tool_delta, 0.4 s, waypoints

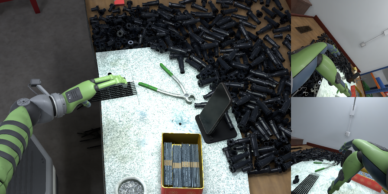R -114 1005 806, 50 71 50, 78 -62 11, 118, tips 15 -28 141, 23 111 144, 7 110 144. L -96 921 1235, 48 12 -87, -86 -14 -49, 118, tips 15 27 141, 23 -110 144, 6 -110 144. Camera 1921, 0 78 62, 100 0 0

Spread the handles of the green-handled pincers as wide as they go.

R497498496499500501500t500500500i500500500m500500500 L500499500500500500500
